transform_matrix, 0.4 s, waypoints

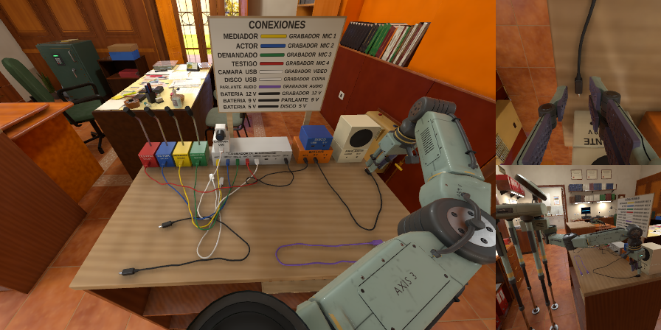R 753 -491 57, 23 0 -97, -4 100 -1, 28. Base. Head 0 41. Camera 240 0 506, 75 0 -66, 0 -100 0
matrix: -0.973 -0.043 0.228 0.753 -0.044 0.999 0.004 -0.491 -0.228 -0.006 -0.974 0.057; gripper: 0.028
base: 0.000 0.000 0.000
head: 0.001 0.719

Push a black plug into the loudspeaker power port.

matrix: -0.973 -0.034 0.228 0.753 -0.033 0.999 0.010 -0.491 -0.228 0.002 -0.974 0.034
